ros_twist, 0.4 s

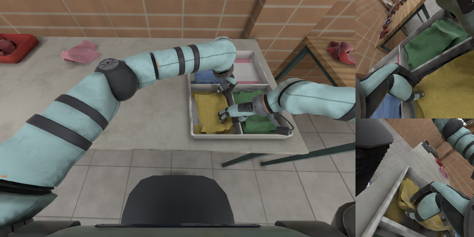R 390 -191 39, 0 4 -100, 24 97 4, 18, tips 13 24 104, 18 55 105, 3 56 105. L 525 -189 40, -6 16 -99, -34 92 17, 18, tips 13 -25 105, 17 -55 105, 3 -55 105. Base. Head 0 49. Camera 192 -2 450, 46 0 -89, 0 -100 0

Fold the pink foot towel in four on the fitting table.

right_twist: {linear: {x: -0.003, y: -0.002, z: 0.059}, angular: {x: 0.00, y: 0.00, z: 0.00}}
right_gripper: {position: 0.023}
right_thumb: {thumb_x: 0.000, thumb_y: 0.010, thumb_z: 0.000}
right_index: {index_x: 0.000, index_y: -0.005, index_z: 0.000}
right_middle: {middle_x: 0.000, middle_y: -0.003, middle_z: 0.000}
left_twist: {linear: {x: 0.000, y: -0.003, z: 0.062}, angular: {x: 0.00, y: 0.00, z: 0.00}}
left_gripper: {position: 0.023}
left_thumb: {thumb_x: -0.001, thumb_y: -0.008, thumb_z: -0.001}
left_index: {index_x: 0.001, index_y: 0.004, index_z: -0.002}
left_middle: {middle_x: 0.000, middle_y: 0.003, middle_z: -0.002}
cmd_vel: {linear: {x: 0.000, y: 0.000}, angular: {z: 0.000}}
head: {pan: 0.00, tilt: 0.00}
